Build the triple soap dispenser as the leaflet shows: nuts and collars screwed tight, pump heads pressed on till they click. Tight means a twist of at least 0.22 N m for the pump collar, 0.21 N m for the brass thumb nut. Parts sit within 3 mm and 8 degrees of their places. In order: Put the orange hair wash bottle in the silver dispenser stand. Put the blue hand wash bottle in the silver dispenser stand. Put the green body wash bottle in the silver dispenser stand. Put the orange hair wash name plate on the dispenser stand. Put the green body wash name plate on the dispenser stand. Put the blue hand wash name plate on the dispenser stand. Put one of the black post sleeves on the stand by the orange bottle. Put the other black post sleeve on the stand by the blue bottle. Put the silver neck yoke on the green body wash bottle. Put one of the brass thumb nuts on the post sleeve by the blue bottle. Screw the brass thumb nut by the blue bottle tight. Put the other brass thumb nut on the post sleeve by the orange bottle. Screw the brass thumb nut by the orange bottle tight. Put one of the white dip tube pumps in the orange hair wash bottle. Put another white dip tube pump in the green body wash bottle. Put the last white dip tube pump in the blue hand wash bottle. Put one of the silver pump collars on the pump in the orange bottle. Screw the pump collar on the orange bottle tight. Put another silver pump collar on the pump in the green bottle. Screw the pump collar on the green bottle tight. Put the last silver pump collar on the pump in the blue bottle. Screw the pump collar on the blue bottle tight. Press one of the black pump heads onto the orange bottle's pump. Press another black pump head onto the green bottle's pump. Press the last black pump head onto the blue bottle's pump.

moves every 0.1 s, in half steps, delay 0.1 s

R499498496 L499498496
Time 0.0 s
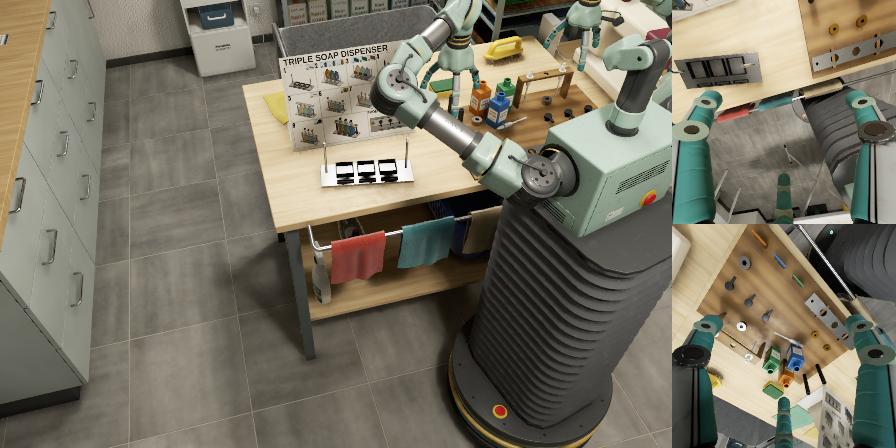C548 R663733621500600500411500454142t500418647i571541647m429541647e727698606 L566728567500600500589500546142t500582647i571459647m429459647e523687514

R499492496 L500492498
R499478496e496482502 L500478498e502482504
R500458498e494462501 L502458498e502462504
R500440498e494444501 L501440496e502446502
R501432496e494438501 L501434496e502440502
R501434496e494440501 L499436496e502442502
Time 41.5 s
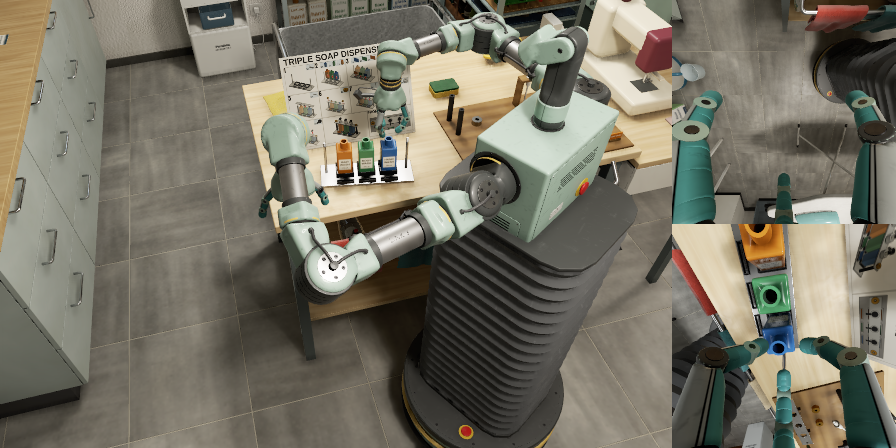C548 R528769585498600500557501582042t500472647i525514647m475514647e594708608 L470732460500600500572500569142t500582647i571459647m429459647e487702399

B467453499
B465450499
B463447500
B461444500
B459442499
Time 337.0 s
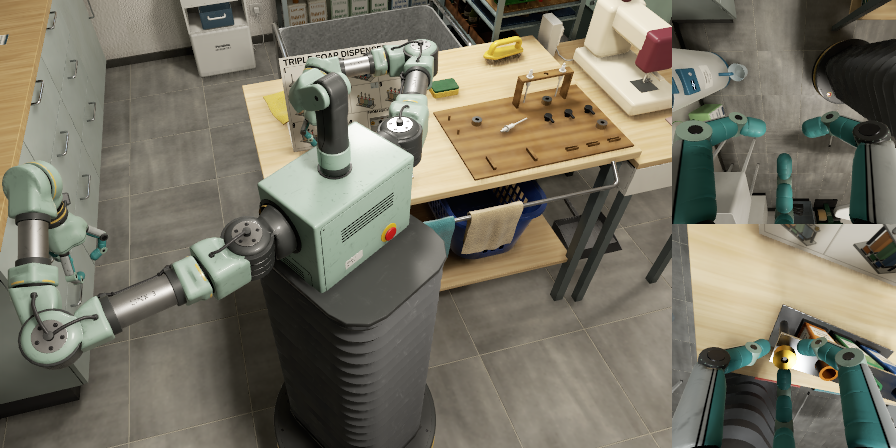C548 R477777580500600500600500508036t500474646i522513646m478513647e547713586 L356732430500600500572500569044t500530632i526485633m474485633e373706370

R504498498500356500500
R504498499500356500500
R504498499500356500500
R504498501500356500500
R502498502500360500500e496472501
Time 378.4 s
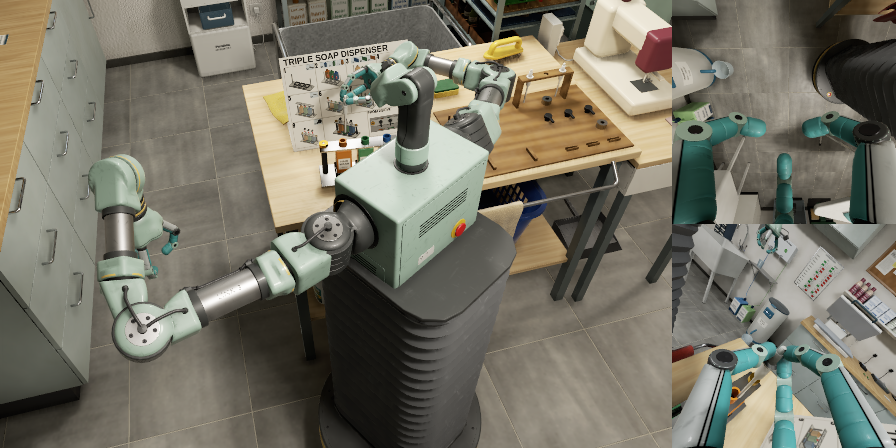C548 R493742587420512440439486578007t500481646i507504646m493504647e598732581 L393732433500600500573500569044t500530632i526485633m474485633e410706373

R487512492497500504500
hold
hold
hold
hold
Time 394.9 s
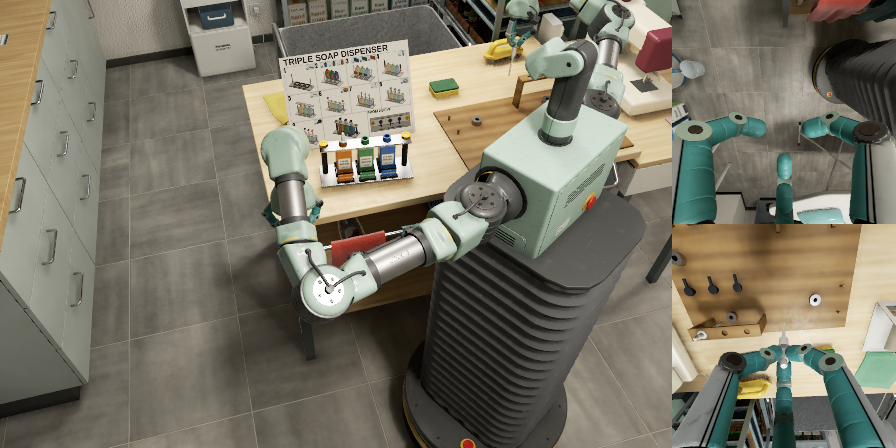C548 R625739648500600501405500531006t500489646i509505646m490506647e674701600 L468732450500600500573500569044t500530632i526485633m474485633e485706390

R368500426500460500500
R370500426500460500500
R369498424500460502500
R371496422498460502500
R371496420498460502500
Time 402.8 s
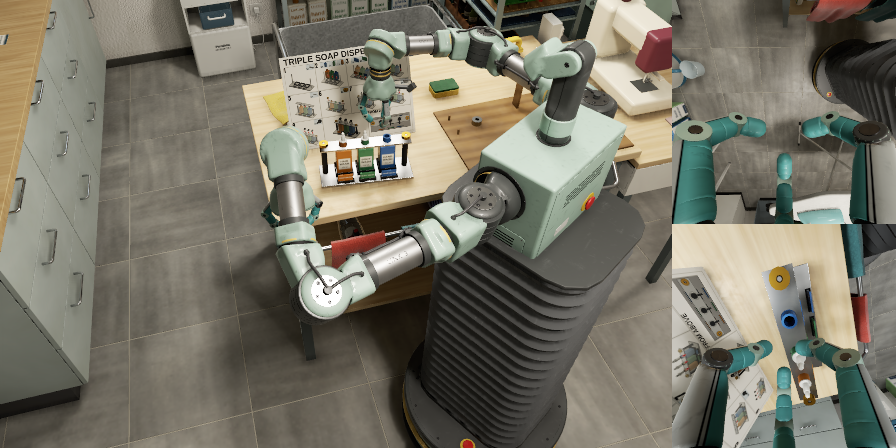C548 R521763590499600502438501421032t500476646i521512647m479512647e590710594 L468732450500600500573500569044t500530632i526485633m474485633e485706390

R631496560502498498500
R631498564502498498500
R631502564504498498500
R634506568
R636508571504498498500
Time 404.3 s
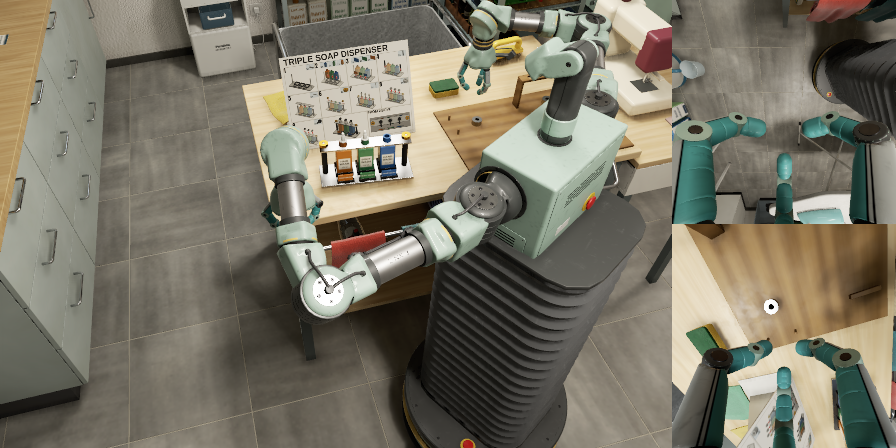C548 R599764629501600507442507419032t500476646i521512647m479512647e663709604 L468732450500600500573500569044t500530632i526485633m474485633e485706390

R631498566504498499500
R631498564504496499500
R635498563
R635498563504498498500
R635498565504498498500
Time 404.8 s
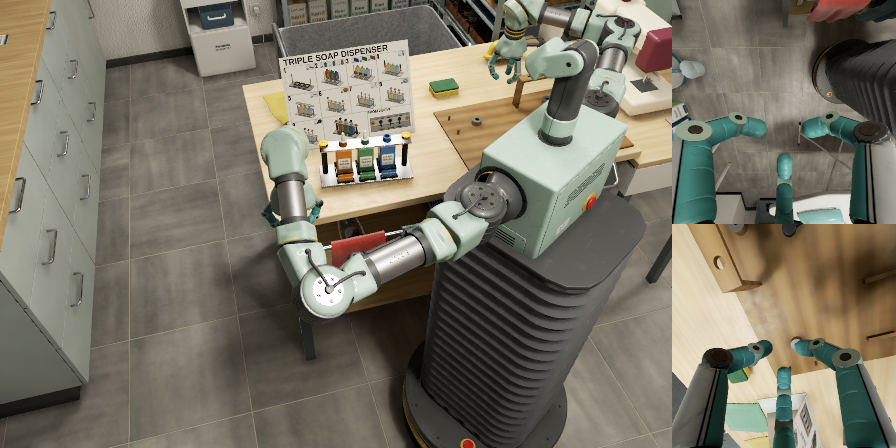C548 R625764643502600509443508418032t500476646i521512647m479512647e680710598 L468732450500600500573500569044t500530632i526485633m474485633e485706390

R634500568504498498500
R634502568504498498500
R633506566504498498500
R633504564504498498500
R635500559504498498500
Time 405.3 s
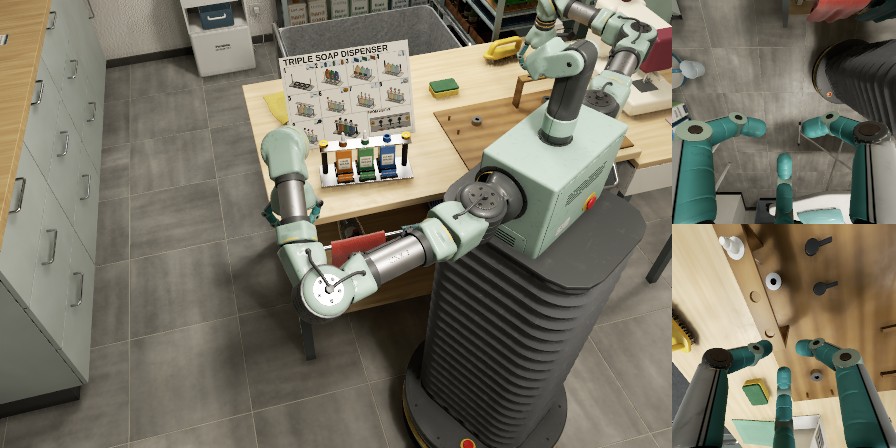C548 R650765656503599511445511417032t500476646i521512647m479512647e689710592 L468732450500600500573500569044t500530632i526485633m474485633e484706390

R633500560504498498500
R626502556504498498500
R605510545
R577514533504498498500
R545512518
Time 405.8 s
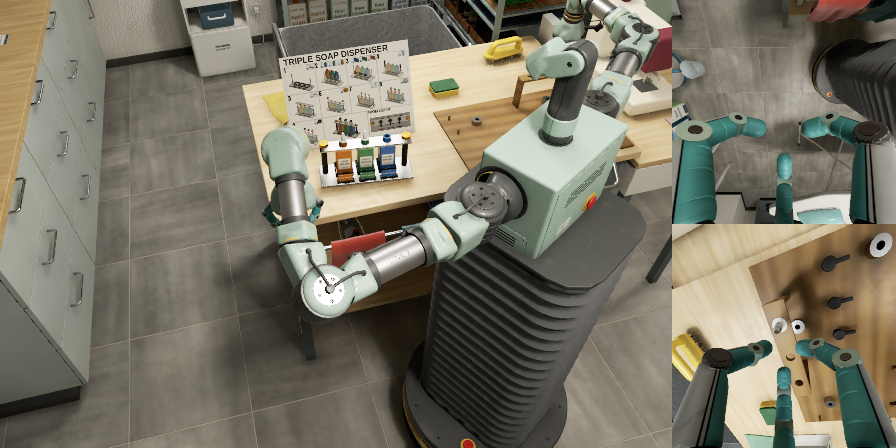C548 R674767667503599512446512417032t500476646i521512647m479512647e690711592 L468732450500600500573500569044t500530632i526485633m474485633e484706390

R523506509
R508500501502500500500
R504498498
hold
hold
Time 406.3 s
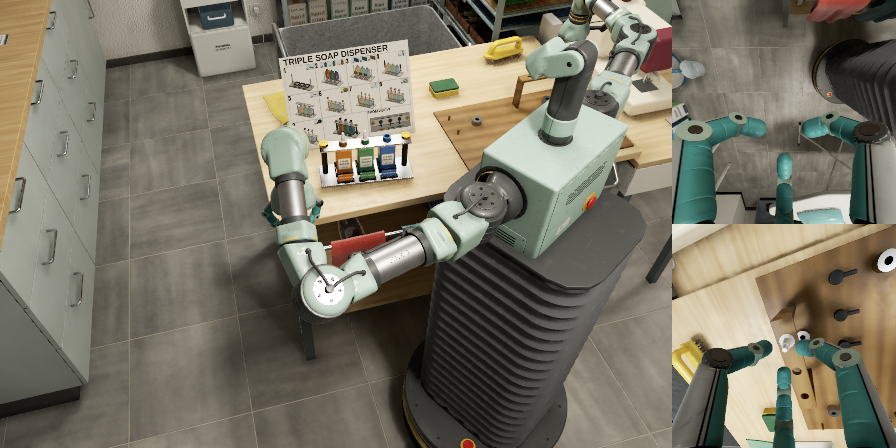C548 R679768669504599513447513417032t500476646i521512647m479512647e689711592 L468732450500600500573500569044t500530632i526485633m474485633e484706390

hold
hold
R498498496
hold
R498496496
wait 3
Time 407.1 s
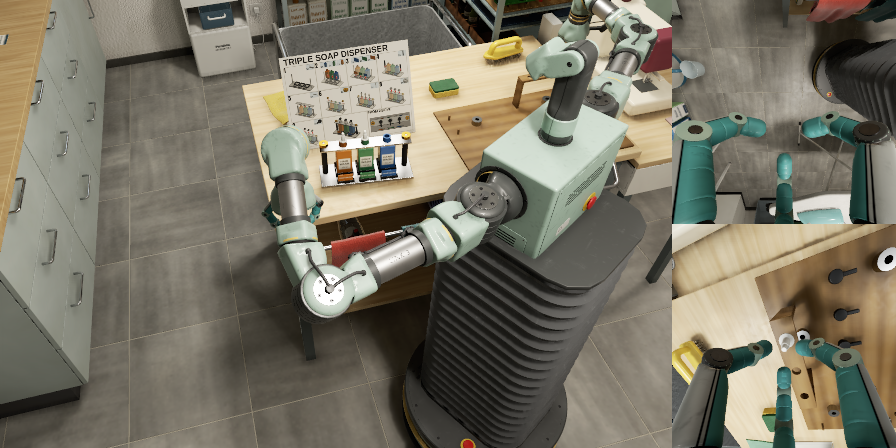C548 R678768669504599514446513417032t500476646i521512647m479512647e690711592 L468732450500600500573500569044t500530632i526485633m474485633e484706390

R501512496
R503528496
R506542497
R504542499
R504532499
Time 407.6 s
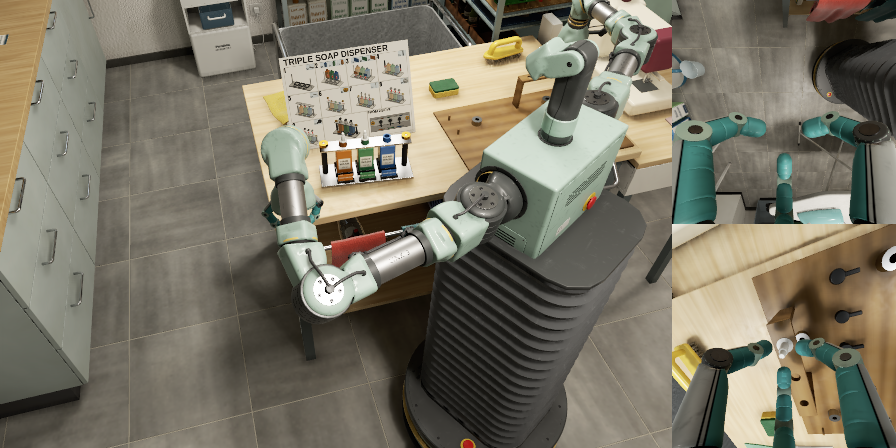C548 R679773669504599513446513417032t500476646i521512647m479512647e690712592 L468732450500600500573500569044t500530632i526485633m474485633e484706390

hold
hold
hold
hold
R500496498t500504500i496498500m504497500
Rt500505500m505497500
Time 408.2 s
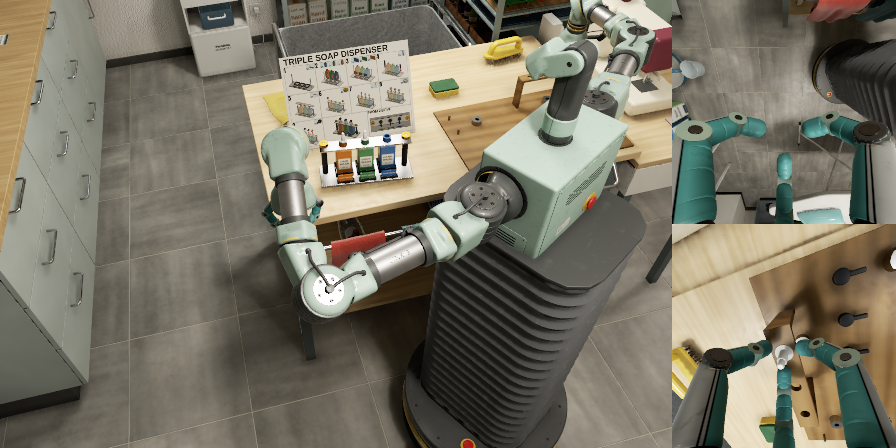C548 R679776669504599514446513417032t500476646i521512647m479512647e689713592 L468732450500600500573500569044t500530632i526485633m474485633e484706390

R498496498i496498500m505497500
Rt500505500i495497500m505497499
Rt500505500m505497499
Rt500505500i496497500m505497500
Rt500505500i495497500m504498500
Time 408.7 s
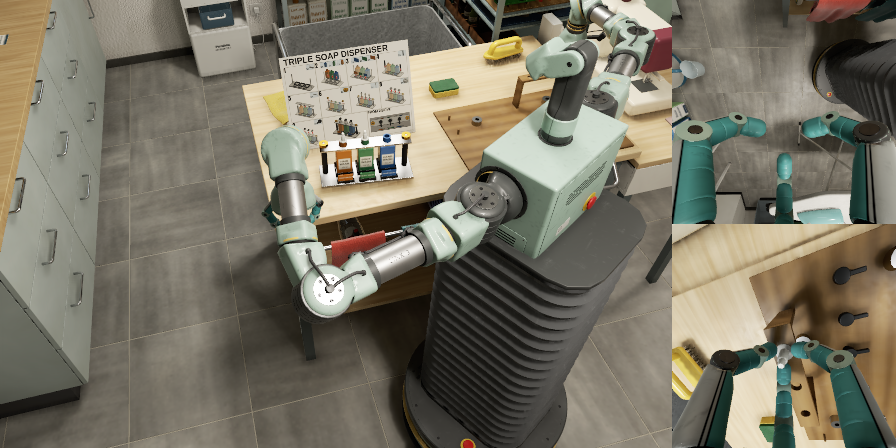C548 R679776669504599514446513417018t500483647i515509647m485508647e689713592 L468732450500600500573500569044t500530632i526485633m474485633e484706390

R499492496t500505500i495497500m504498500
R501470496t500505500i495498500m505497500
R501442496t500499500m501500500
R502410498t500506497i492495495m508495495
R500388498t500512493i485491489m516491489
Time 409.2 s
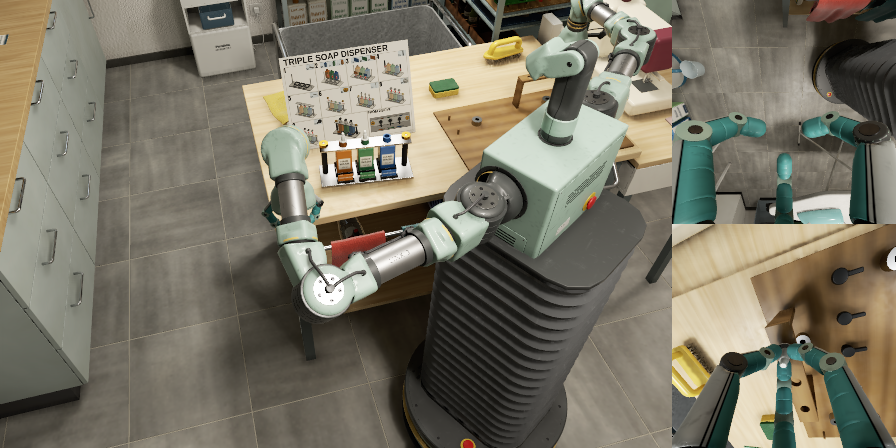C548 R679773669504599513446513417009t500488647i511506648m489507648e690712592 L468732450500600500573500569044t500530632i526485633m474485633e484706390

R500376498t500517490i480488485m521488485
R498372496t500516491
R491374491500498500500i481489487m519489487
R473384481498492500500
R441420463498482498500
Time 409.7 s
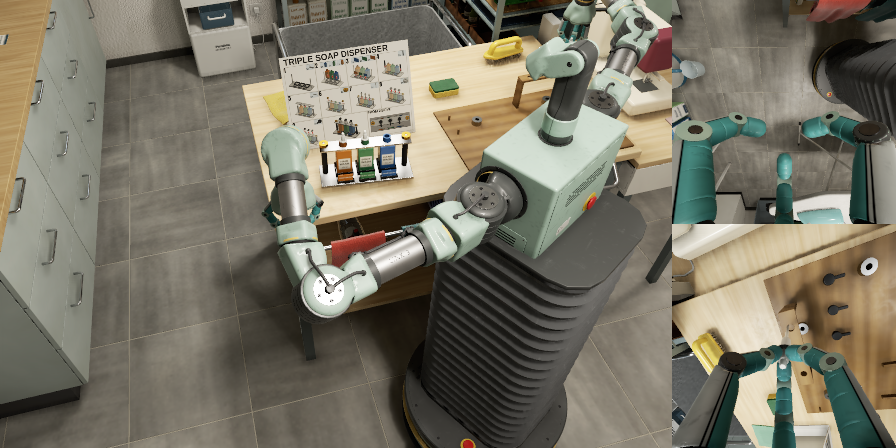C548 R678750669504599514447514417006t500489646i509505646m490506646e688706593 L468732450500600500573500569044t500530632i526485633m474485633e484706390

R408458445496472499500
R386482430496462499500
R379490423496458499500e511496491
R375492421496456501500e502496500
R369494420496456501500e491494505
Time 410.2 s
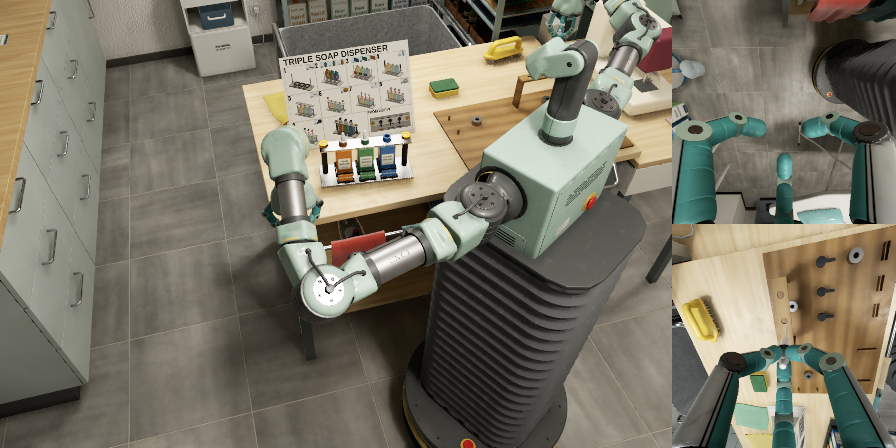C548 R662741660502599513463513408006t500489646i509505646m490506646e689704592 L468732450500600500573500569044t500530632i526485633m474485633e484706390

R367498420494456501500
R365500423496456501500
R365500424496456501500
R366502426496456502500
R365502423496456502500
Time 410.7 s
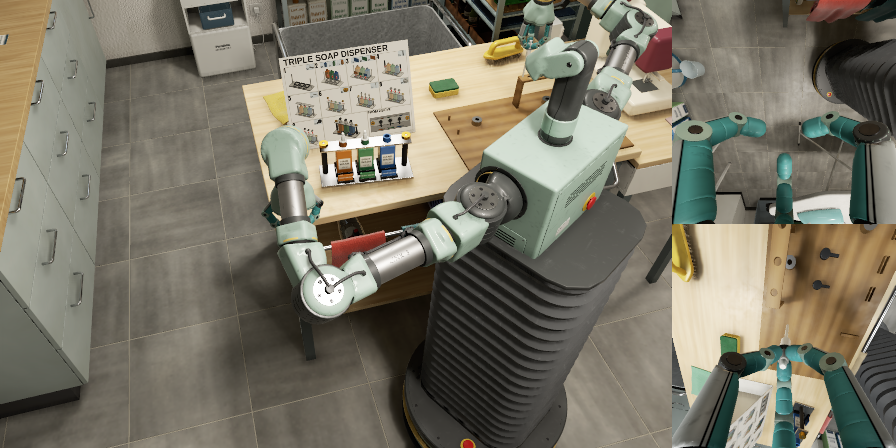C548 R636740645499599511492511401006t500489646i509505646m490506646e686703594 L468732450500600500573500569044t500530632i526485633m474485633e484706390

R365502423496456502500
R365500423498456502500
R364498427498456502500
R364494427498456502500
R363492425498456502500
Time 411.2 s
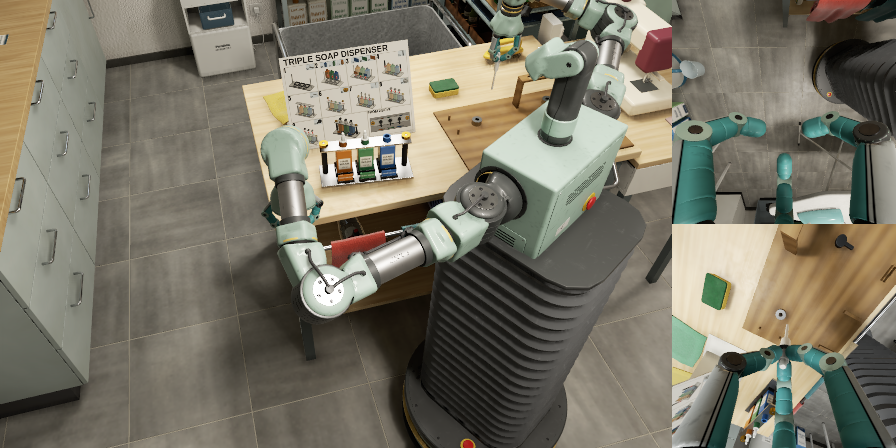C548 R609741631496600508521509403006t500489646i509505646m490506646e674701600 L468732450500600500573500569044t500530632i526485633m474485633e484706390

R365492423498456502500
R365492421500456502500
R367496422500456502500
R369498424500456502500
R370498428501456504500
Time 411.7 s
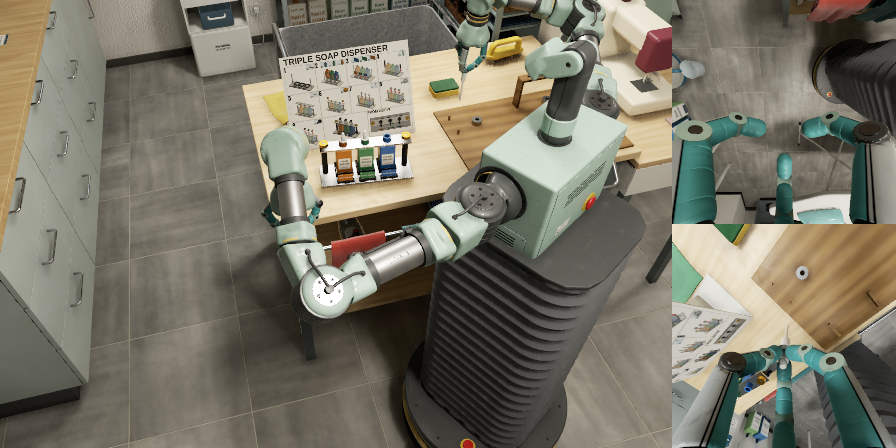C548 R581740616493600506549509413006t500489646i509505646m490506646e653699605 L468732450500600500573500569044t500530632i526485633m474485633e485706390

R372498432501456504500i482489488m518488487
R372498430501456504500
R372498428501456504500
R370498426501458504500
R370498426502458504500
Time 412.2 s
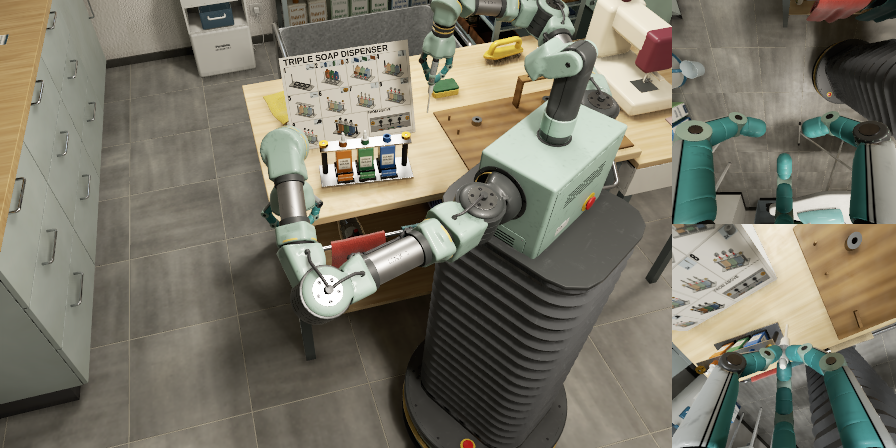C548 R555740603490599504572510432006t500489646i509505646m490506646e630697606 L468732450500600500573500569044t500530632i526485633m474485633e485706390

R372500426502458504500
R378502429503458506500
R402512442502466504500
R430520461501476504500
R461520479501486504500
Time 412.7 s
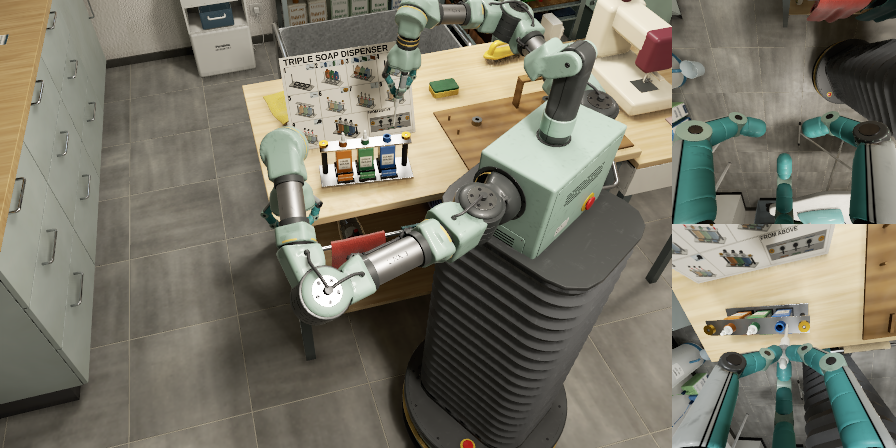C548 R530741589487599502588512455006t500489646i509505646m490506646e606696600 L468732450500600500573500569044t500530632i526485633m474485633e485706390

hold
hold
hold
hold
hold
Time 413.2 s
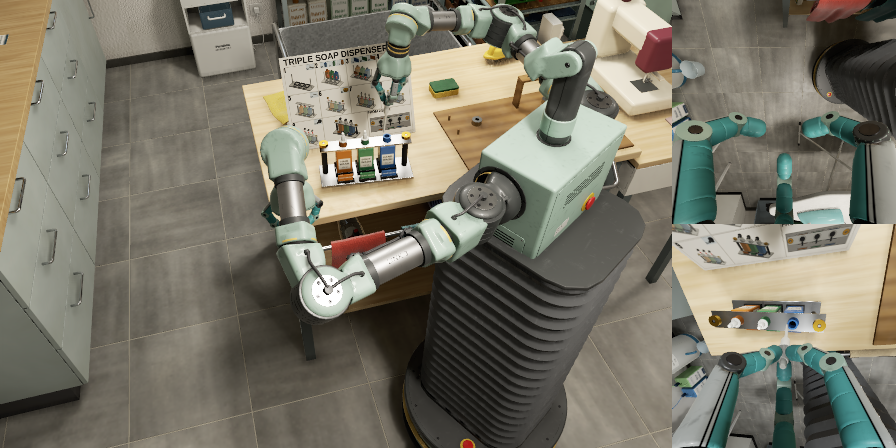C548 R525744586486599501591514460006t500489646i509505646m490506646e602698599 L468732450500600500573500569044t500530632i526485633m474485633e485706390

hold
hold
R506498501
hold
hold
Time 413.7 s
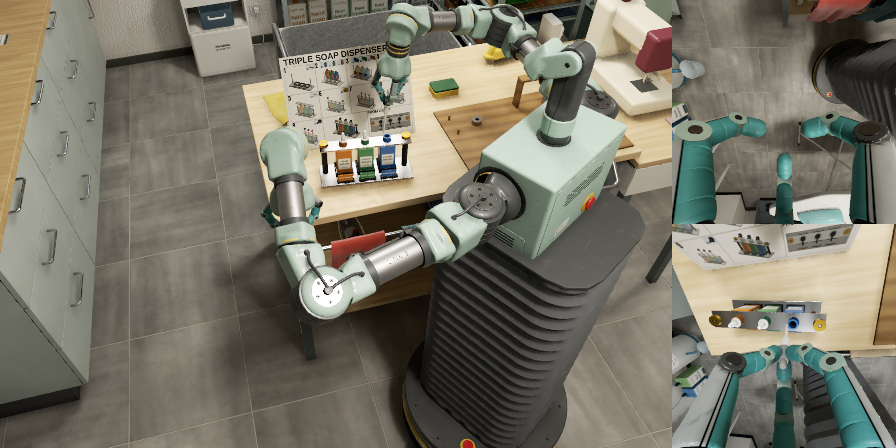C548 R525744586486599501591514460006t500489646i509505646m490506646e602698599 L468732450500600500573500569044t500530632i526485633m474485633e485706390

Rm518487487
hold
hold
R504504499499500492500
R506512497500500486500
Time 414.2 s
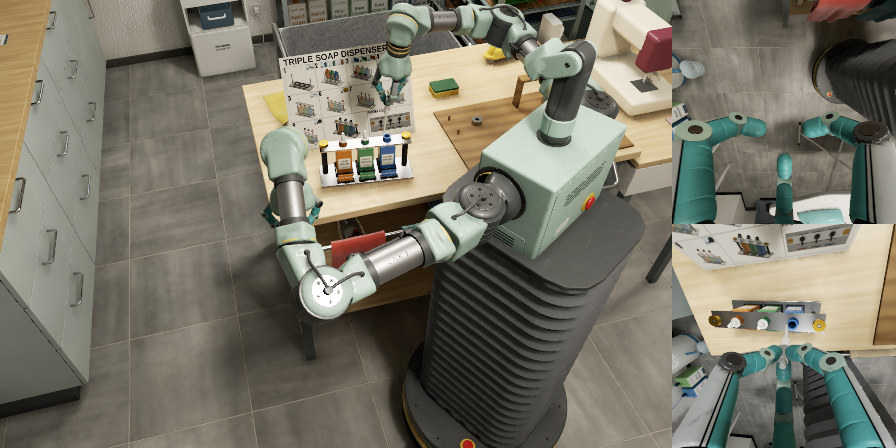C548 R525744586486599501591514460006t500489646i509505646m490505646e602698599 L468732450500600500573500569044t500530632i526485633m474485633e485706390

R504518498500500486500
R504524498501500490500
R504536499499500494500
R504546501
R506556503
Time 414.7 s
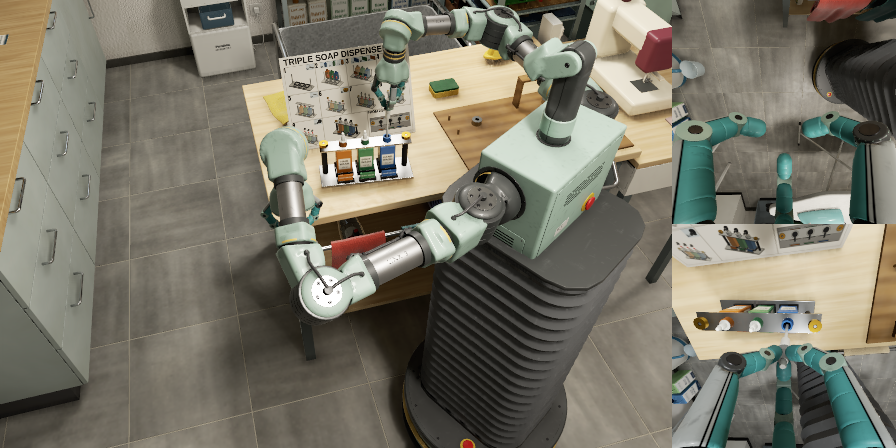C548 R525749586493600501591507460006t500489646i509505646m490505646e599698597 L468732450500600500573500569044t500530632i526485633m474485633e485706390

R506560503
R504562501
R502556498
R501540496
hold
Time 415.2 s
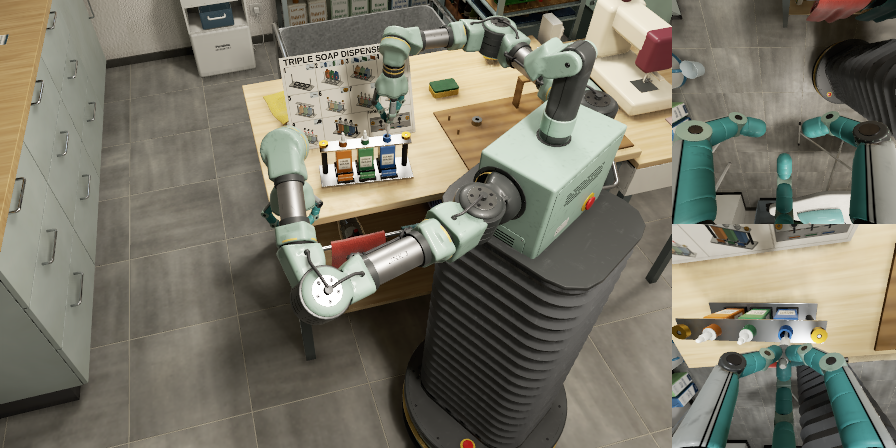C548 R526761586494600501591506460006t500489646i509505646m490505646e599706598 L468732450500600500573500569044t500530632i526485633m474485633e485706390

hold
hold
hold
R502508500
R502518498
R502524498
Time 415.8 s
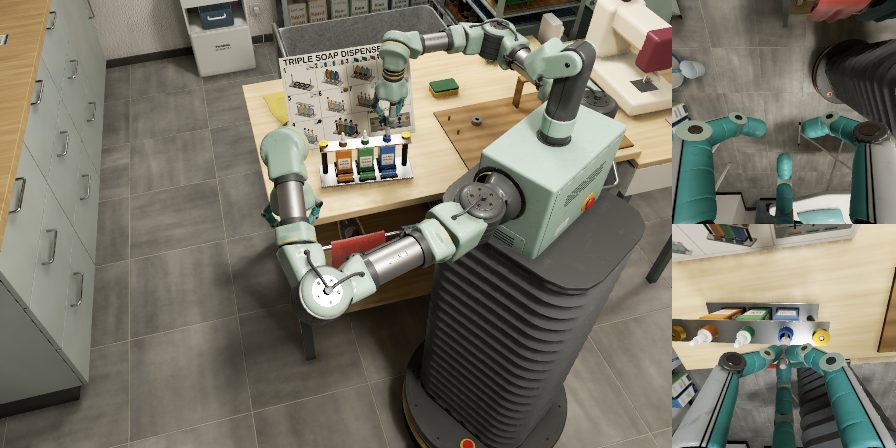C548 R525763586494600501591506460006t500489646i509505646m490505646e599708598 L468732450500600500573500569044t500530632i526485633m474485633e485706390

R502526500
R504528499
R504532499
R504532499i483488488
R504530499
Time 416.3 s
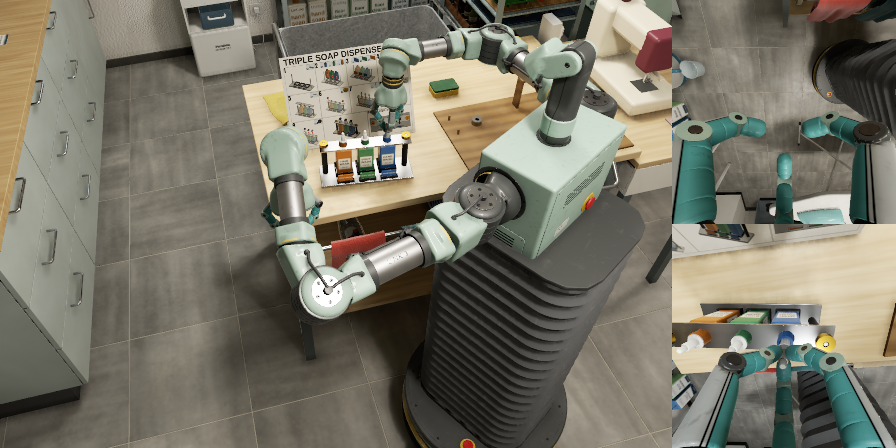C548 R525768586494600501591506460006t500489646i509505646m490505646e599711598 L468732450500600500573500569044t500530632i526485633m474485633e485706390

R502520502
R502510502500500500500
hold
hold
hold
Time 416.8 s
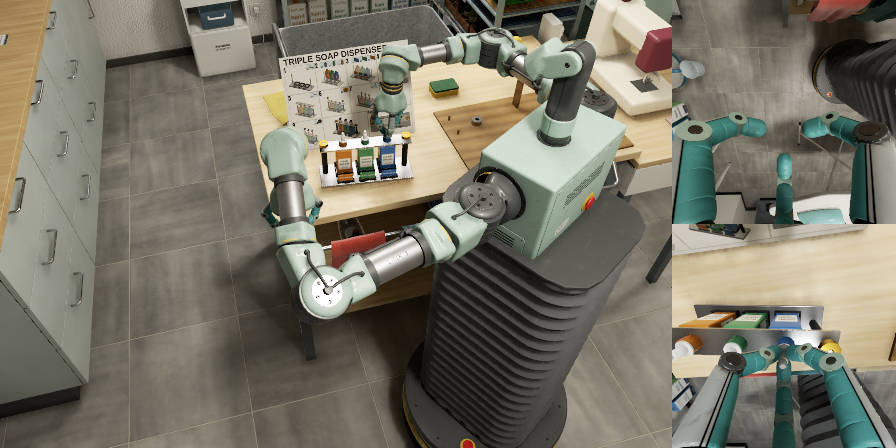C548 R525773586494600501591506460006t500489646i509505646m490505646e598714598 L468732450500600500573500569044t500530632i526485633m474485633e485706390

Rt500508496i491494495m509493494
Rt500499500i499500500m501500500
Rt500499500i501501500m499501500
R502494500t500498500i502501500m498501500
R504474499t500497499i503502499m497502499
R506454499t500494500i506503500m494503500
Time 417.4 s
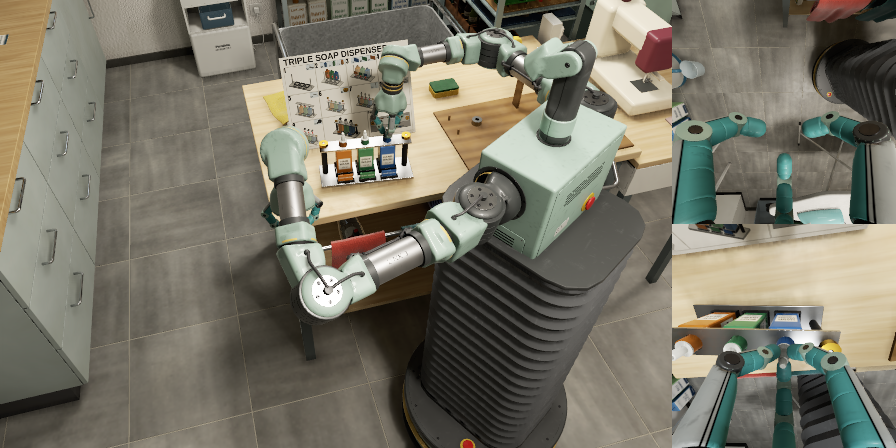C548 R525773586494600501591506460011t500486647i511506647m488507647e598714598 L468732450500600500573500569044t500530632i526485633m474485633e485706390

R515448504t500494500i506503500
R524454511
R539472521
R550488532500498498500i501501500
R557502537
